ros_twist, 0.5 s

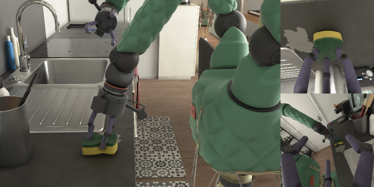R 488 -71 296, 1 99 -16, 100 -1 2, 102. L 490 215 38, 30 6 -95, -40 92 -6, 45. Camera 406 991 472, -4 -93 -36, -100 4 1

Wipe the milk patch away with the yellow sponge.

right_twist: {linear: {x: -0.001, y: -0.001, z: 0.000}, angular: {x: 0.00, y: 0.00, z: 0.00}}
right_gripper: {position: 0.102}
left_twist: {linear: {x: 0.007, y: 0.031, z: 0.015}, angular: {x: 0.00, y: 0.01, z: -0.13}}
left_gripper: {position: 0.042}
